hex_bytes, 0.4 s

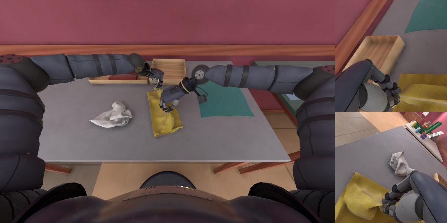R -1 442 327, -14 99 -2, -98 -14 -14, 0, tips 15 38 125, 25 49 125, 7 52 126, -10 43 56, -22 42 51. L -52 448 504, 2 100 2, -61 3 -79, 0, tips 16 -36 125, 24 -48 125, 6 -48 124, -11 -43 56, -22 -42 51. Base. Head 0 54. Camera 522, 0 81 58, 100 0 0

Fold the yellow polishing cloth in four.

7E96DB91087C8007B5FFF80080080080080080080080080080080080080080080088E74E9357C67FA7CFFFF800800800800800800800800800800800800800800800800800800800800
